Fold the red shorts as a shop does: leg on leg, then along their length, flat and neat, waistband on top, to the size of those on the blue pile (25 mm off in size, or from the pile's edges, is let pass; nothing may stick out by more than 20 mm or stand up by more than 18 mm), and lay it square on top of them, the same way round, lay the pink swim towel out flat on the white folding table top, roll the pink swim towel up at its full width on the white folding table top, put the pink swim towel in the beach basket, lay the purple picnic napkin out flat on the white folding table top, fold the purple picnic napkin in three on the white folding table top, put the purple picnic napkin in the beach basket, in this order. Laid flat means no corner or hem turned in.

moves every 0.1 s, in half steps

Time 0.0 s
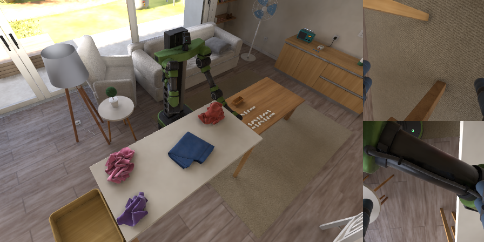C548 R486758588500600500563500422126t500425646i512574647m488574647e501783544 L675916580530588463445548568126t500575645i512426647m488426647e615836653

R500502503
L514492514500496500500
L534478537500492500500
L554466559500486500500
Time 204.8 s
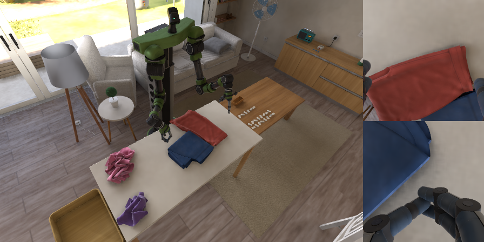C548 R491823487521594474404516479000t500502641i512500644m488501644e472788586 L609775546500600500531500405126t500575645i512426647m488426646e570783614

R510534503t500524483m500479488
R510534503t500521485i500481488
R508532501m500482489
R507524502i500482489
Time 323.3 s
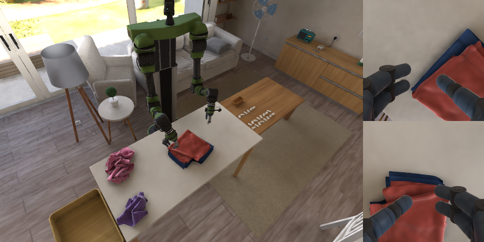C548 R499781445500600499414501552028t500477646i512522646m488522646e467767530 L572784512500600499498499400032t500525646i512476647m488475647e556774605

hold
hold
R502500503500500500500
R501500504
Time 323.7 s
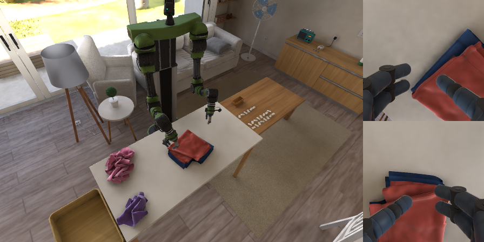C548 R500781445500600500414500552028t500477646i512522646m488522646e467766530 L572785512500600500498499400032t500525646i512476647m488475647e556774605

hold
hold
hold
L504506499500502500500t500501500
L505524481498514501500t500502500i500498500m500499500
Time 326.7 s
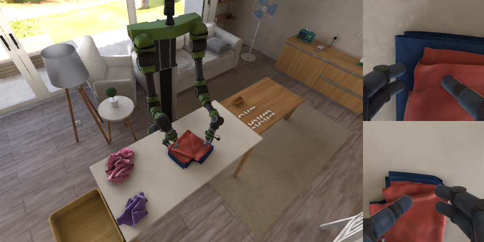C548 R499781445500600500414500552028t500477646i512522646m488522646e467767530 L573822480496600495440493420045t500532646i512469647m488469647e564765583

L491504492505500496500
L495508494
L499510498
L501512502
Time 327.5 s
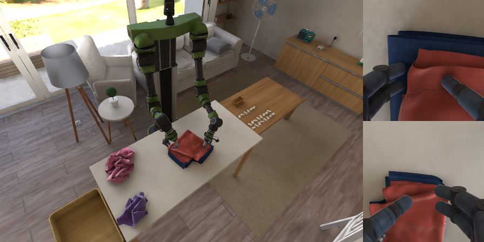C548 R499781445500600500414500552028t500477646i512522646m488522646e467767530 L572824479498600497440496420045t500531646i512469647m488469647e563764580

hold
hold
Lt500496500i500505500m500505500
L502504503t500495500i500506500
Lm500506500
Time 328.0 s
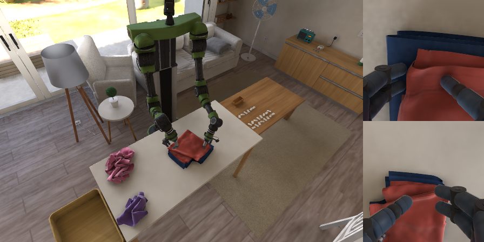C548 R499781445500600500414500552028t500477646i512522646m488522646e467766530 L572825479497600496440495420042t500530645i512471647m488471647e564764580

Lt500495500i500506500m500506500
Lt500495500i500506500m500506500
Lt500495500i500506500m500506500
Lt500495500i500506500m500506500
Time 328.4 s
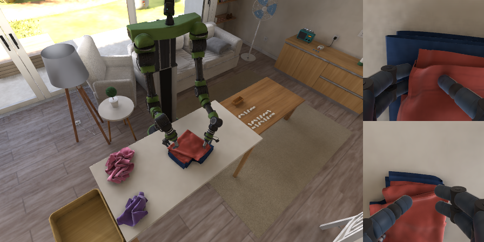C548 R499781445500600500414500552028t500477646i512522646m488522646e467767530 L572824478497600496440495420031t500527646i512478647m488478647e564764580

Lt500495500i500506500m500506500
Lt500494500i500506500m500506500
Lt500494500i500506500m500506500
Lt500499500i500506500m500506500
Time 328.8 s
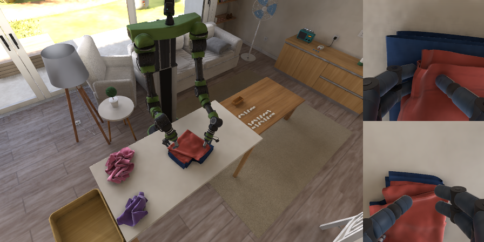C548 R499781445500600500414500552028t500477646i512522646m488522646e467767530 L572824478497600496440495420022t500524646i512484647m488485647e564764580

Li500507499m500506499
Li500507499m500506499
L502506506t500500499i500507499m500506499
Lm500505500
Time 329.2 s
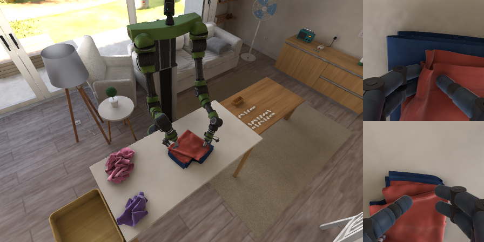C548 R499781445500600500414500552028t500477646i512522646m488522646e467767530 L572824479497600496440495420017t500525646i512490647m488491646e564764580

Li500505500m500505500
Li500505500m500505500
Li500505500m500506500
Lt500499500i500505500m500506500
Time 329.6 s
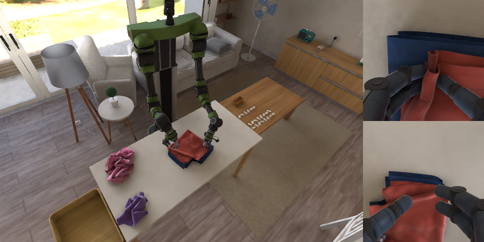C548 R499781445500600500414500552028t500477646i512522646m488522646e467767530 L572824479498600496440496420013t500525645i512495647m488495647e564764580

Lt500496499i500503498m500504498
Lt500482494i500512494m500513493
Lt500470487i500521488m500521487
Lt500468484i500522487m500523486
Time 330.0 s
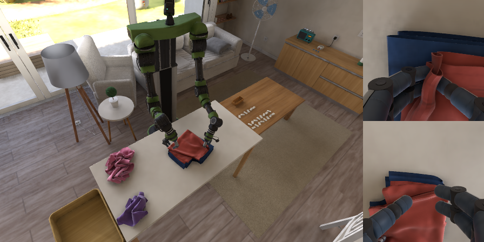C548 R499781445500600500414500552028t500477646i512522646m488522646e467767530 L572824479498600496440496420002t500519644i512500645m488500645e564764580

hold
Lt500473486
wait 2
L501500504
L501496504
L502492506
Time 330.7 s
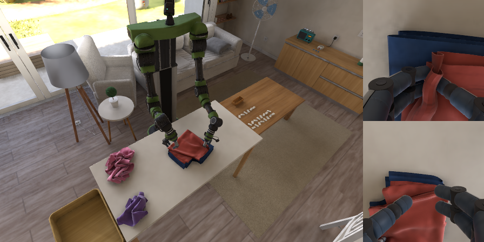C548 R499781445500600500414500552028t500477646i512522646m488522646e467767530 L572824479498600497440496420000t500518643i512500645m488501644e563764580

L504490505
L505492506
L508496507
L510500510
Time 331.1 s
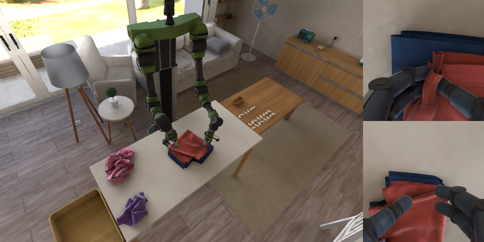C548 R499781445500600500414500552028t500477646i512522646m488522646e467767530 L572823479498600497440496420000t500518643i512500645m488501644e563764581

L513500510
L513500510
L513502510
L513502510
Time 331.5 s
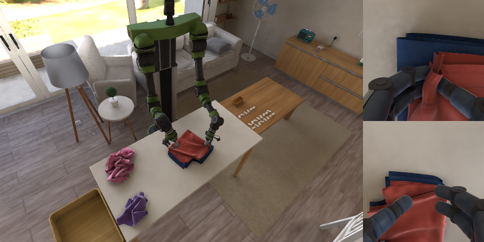C548 R499781445500600500414500552028t500477646i512522646m488522646e467767530 L574823481498600497440496420000t500518643i512500645m488501644e564764582

L511502511
hold
hold
L505500503
hold
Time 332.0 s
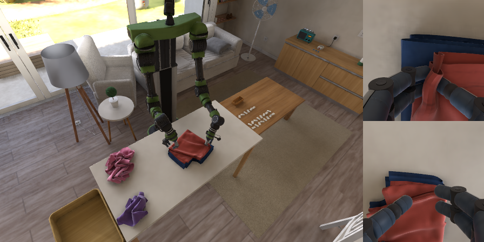C548 R499781445500600500414500552028t500477646i512522646m488522646e467767530 L575823481498600497440496420000t500518643i512500645m488501644e564765582

hold
L502502503
hold
Lt500475487i500518489m500517489
L502502506t500487495i500502497m500501497
L505500509t500503501i500481502m500480502
L507500509t500511502i500475502m500472502
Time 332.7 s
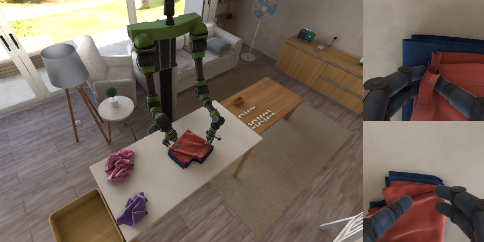C548 R499781445500600500414500552028t500477646i512522646m488522646e467767530 L576822482498600497440496420008t500518643i512493645m488493645e564765583

L507500509t500514503i500471502m500471502
L507502509i500482501m500483501
L505502509t500504501i500492500m500493500
L506500508i500499500m500499500
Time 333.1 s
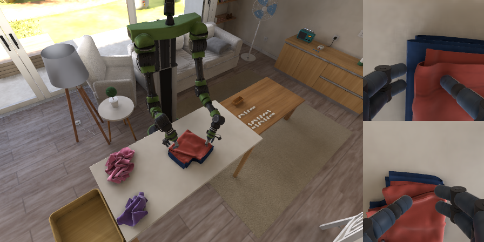C548 R499781445500600500414500552028t500477646i512522646m488522646e467767530 L576823483498600497440496420042t500530646i512471647m488471646e565765584

L505496506t500499500i500501500m500501500
hold
L504492505
L504484505
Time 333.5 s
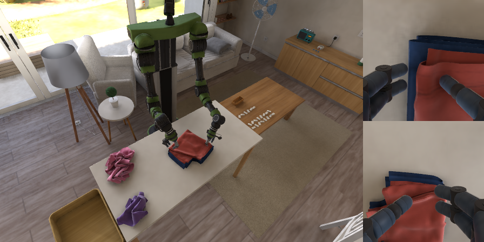C548 R499781445500600500414500552028t500477646i512522646m488522646e467767530 L577821483498600497440496420040t500529646i512472647m488472646e565766584

L503474508
L503470508
L505468509
L503468508
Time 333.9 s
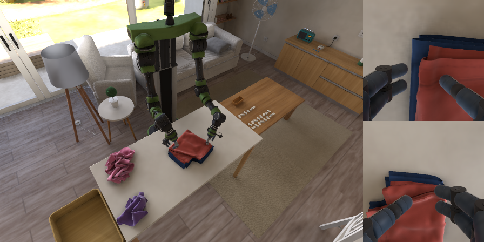C548 R499781445500600500414500552028t500477646i512522646m488522646e467767530 L577816484498600497440496420040t500529646i512472647m488472646e565766585

L505460519500494500500
L503448543501482502500
L503436569503468500500
L503430584503460500500
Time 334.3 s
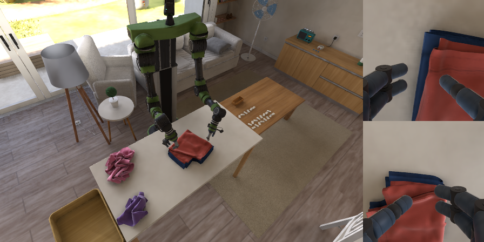C548 R499781445500600500414500552028t500477646i512522646m488522646e467767530 L578808491498600497449496414040t500529646i512472647m488472646e563768589

L505426590503456500500
L505426590503454500500
L505424590504454499500
L502424590504454499500
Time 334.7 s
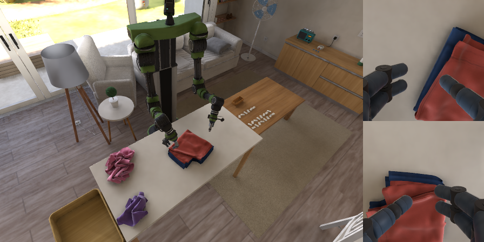C548 R499781445500600500414500552028t500477646i512522646m488522646e467766530 L578795505499600498472497404040t500529646i512472647m488472646e560773600

L503424592504456499500
L503424592503456500500
L505436580503462500500
L504460553503474500500
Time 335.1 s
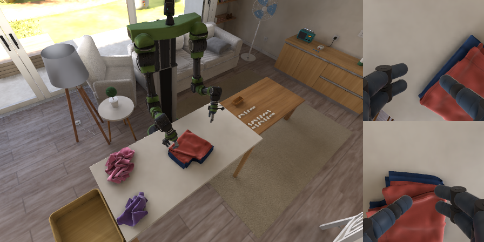C548 R499781445500600500414500552028t500477646i512522646m488522646e467766530 L578783519500600498495498400040t500529646i512472647m488472646e557775608

hold
hold
hold
L502502503
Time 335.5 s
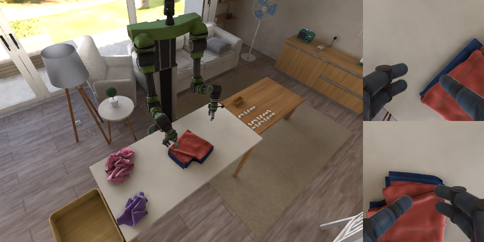C548 R499781445500600500414500552028t500477646i512522646m488522646e467766530 L578782520500600499498499400040t500529646i512472647m488472646e557775609

L502504503t500503500i500497500m500497500
L508520501498500507500t500511500i500489500m500488500
L514542499494498515500t500519500i500480500m500480500
L522560498492496522500t500525500i500475500m500474500
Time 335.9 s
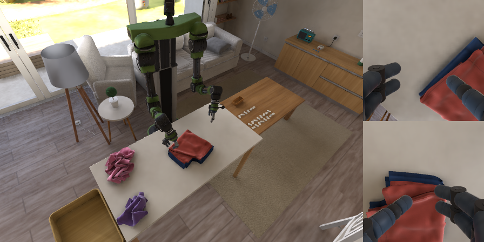C548 R499781445500600500414500552028t500477646i512522646m488522646e467766530 L579785520495600498499498400066t500542646i512459647m488459647e557775610

L524566499489496524500t500528500i500472500m500472500
L523566500487494526500t500528500i500473500m500472500
L521564501485492527500t500518500i500483500m500483500
L521562504485488527500t500511499i500488499m500489499
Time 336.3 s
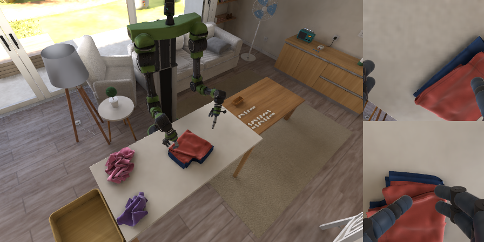C548 R499781445500600500414500552028t500477646i512522646m488522646e467766530 L582796519481598491503491400126t500572646i512430647m488429647e557776614

L521560504485486527500i500495499
L523558507484484528500
L523558507484482528500
L527556509484480528500
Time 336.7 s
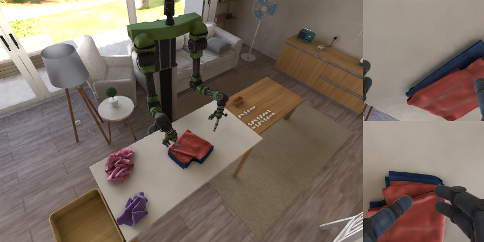C548 R499781445500600500414500552028t500477646i512522646m488522646e467766530 L585804519467592480514484402126t500575646i512426646m488426646e556776618

L527554512484476528500
L528552513484474528500
L530550515483472526500
L532552518483470526500
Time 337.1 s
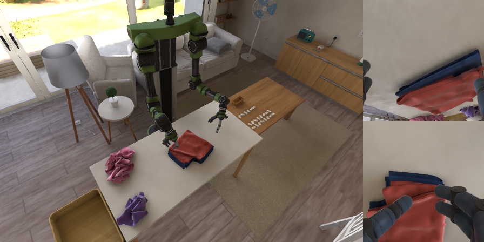C548 R499781445500600500414500552028t500477646i512522646m488522646e467766530 L589812521457584467531479407126t500575646i512426646m488426646e554777622

L536552523483468526500
L538550526483466526500
L538548526484466525500
L529536520489474519500
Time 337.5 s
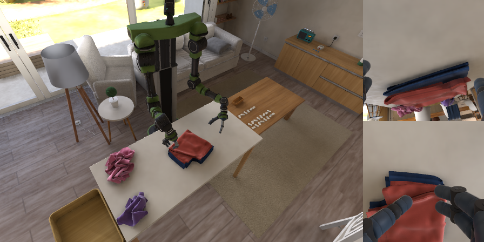C548 R499781445500600500414500552028t500477646i512522646m488522646e467766530 L595819524453573451550476417126t500575646i512426646m488426646e551777625

L518522514
hold
hold
L502506503500498500500
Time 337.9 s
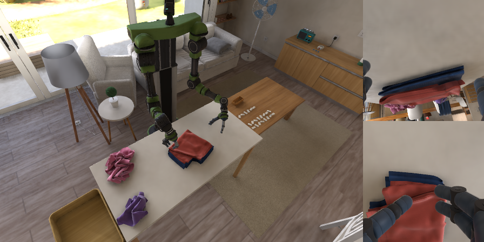C548 R499781445500600500414500552028t500477646i512522646m488522646e467766530 L596821524453571448555477420126t500575646i512426646m488426646e551777625

hold
hold
hold
R533518512500498500500t500492500i500508500m500508500
R565538520501498502500t500484500i500516500m500516500
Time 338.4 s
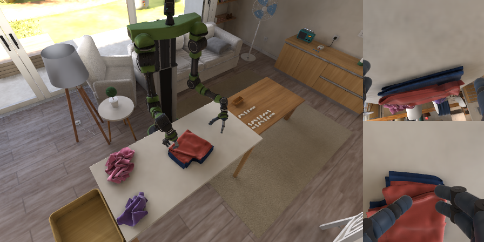C548 R500782445500600500414500552030t500476646i512523646m488523646e467767530 L596821524454571447555476420126t500575646i512426646m488426646e550777626

R589552526501496502500t500477500i500522500m500523500
R599556529500496503500t500483500
R601556528500496503500
R602556529500496503500m500504500
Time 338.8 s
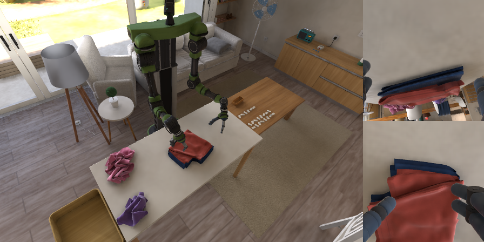C548 R515790449499600500413499550072t500455646i512544646m488544647e472767533 L596821524454571447555476420126t500575646i512426646m488426646e550777626

R602556529501496502500
R600556530500496500500
R602556532500496500500
R602556532500496500500
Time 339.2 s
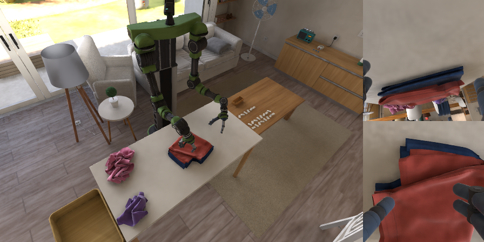C548 R531799453498600501412497548074t500454646i512545646m488545647e477766534 L596821524454571447555476420126t500575646i512426646m488426646e550777626

R600558530501496502500
R596556528501496502500
R569550519
R538542513
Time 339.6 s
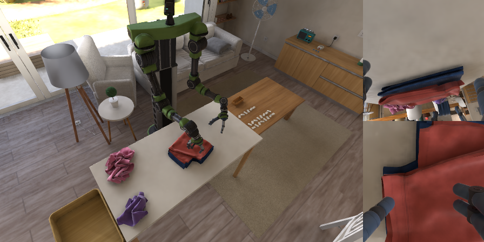C548 R545807457496600502411496546074t500454646i512545646m488545647e484764534 L596821524454571447555476420126t500575646i512426646m488426646e550777626

R513536507
R504534505
R500534503
R500534503
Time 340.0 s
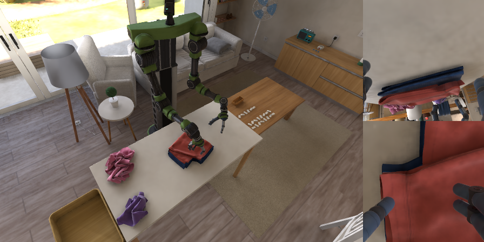C548 R547814458496600502411496546074t500454646i512545646m488545647e484764535 L596821524454571447555476420126t500575646i512426646m488426646e550777626

R501534502
R502534503
R501532502
R501530502
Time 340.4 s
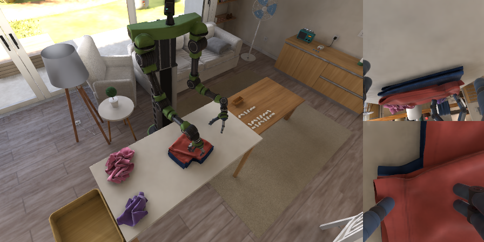C548 R548819458497600502411496546074t500454646i512545646m488545647e484765535 L596821524454571447555476420126t500575646i512426646m488426646e550777626

R499522498
R498514497
R495506494
R495502494
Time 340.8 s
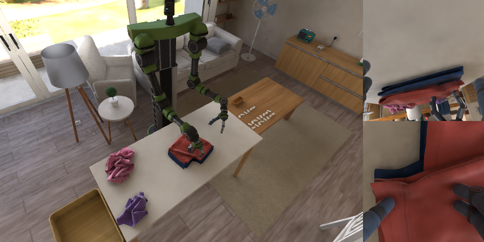C548 R547822457497600502411496546074t500454646i512545646m488545647e484764534 L596821524454571447555476420126t500575646i512426646m488426646e550777626

hold
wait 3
Rt500499500
R501500502t500499499
R501490502
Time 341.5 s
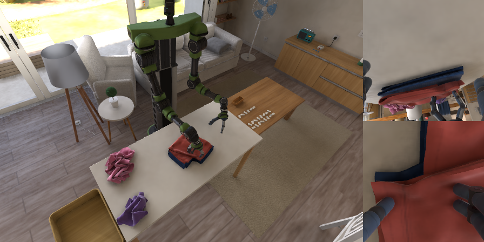C548 R547822456497600502411496546075t500453646i512545646m488545647e483764534 L596821524454571447555476420126t500575646i512426646m488426646e550777626

R500480500
R500472503
R500468503
R500468503t500500501
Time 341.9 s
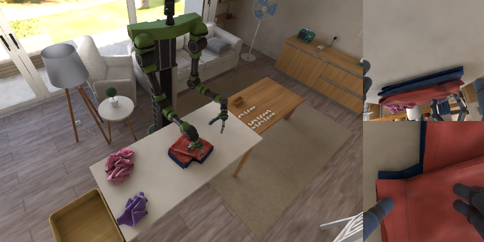C548 R546818456497600502411496546075t500453645i512545646m488545647e483764534 L596821524454571447555476420126t500575646i512426646m488426646e550777626

R495470504500498500500
R469478512499496498500
R439488520499494498500
R413496528498492497500
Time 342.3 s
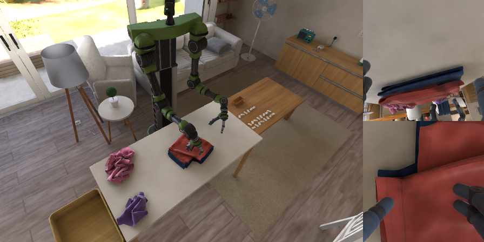C548 R544814457497600501411497545075t500453646i512545646m488545647e481766536 L596821524454571447555476420126t500575646i512426646m488426646e550777626

R404498533498490497500
R401498532498490497500
R402498534499490496500
R404498533500490497500
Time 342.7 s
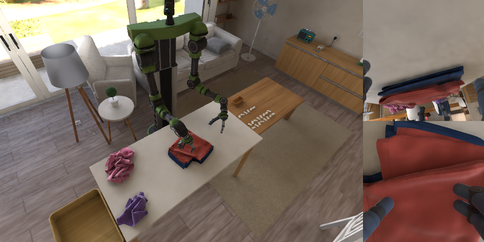C548 R526813462500600499408500540075t500453646i512545646m488545647e470772545 L596821524454571447555476420126t500575646i512426646m488426646e550777626

R408502532500492497500
R433510522499494498500
R463522514
R487530506
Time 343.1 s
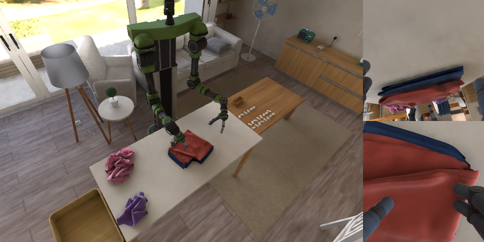C548 R514814466502600499407502536075t500453646i512545646m488545647e464774552 L596821524454571447555476420126t500575646i512426646m488426646e550777626

R498534504
R501534502
R501532502
R498524501
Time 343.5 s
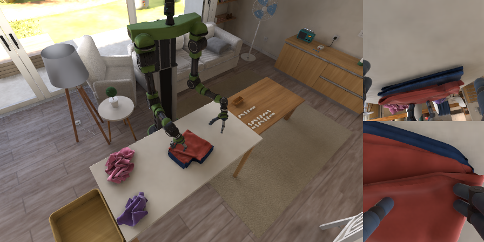C548 R514820466502600499407502536075t500453646i512545646m488545647e463775552 L596821524454571447555476420126t500575646i512426646m488426646e550777626

R497514500
R498506497
R496502495
hold
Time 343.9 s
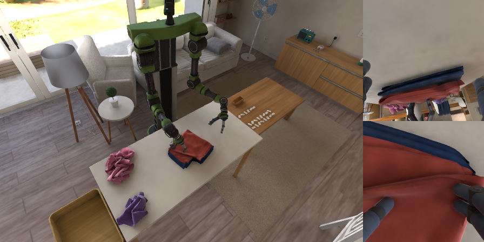C548 R513821465502600499407502536075t500453646i512545646m488545647e463775552 L596821524454571447555476420126t500575646i512426646m488426646e550777626

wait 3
Ri500501501
R502500503
R501494502
R501486502
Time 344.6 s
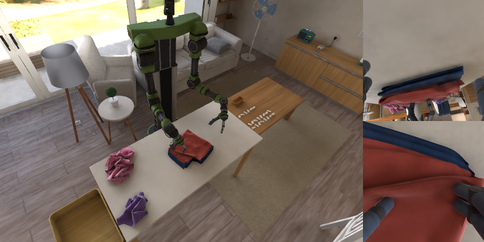C548 R513821465502600499407502536075t500453646i512546647m488545647e463774552 L596821524454571447555476420126t500575646i512426646m488426646e550777626

R501480502
R501476502
R501476502
R501476502
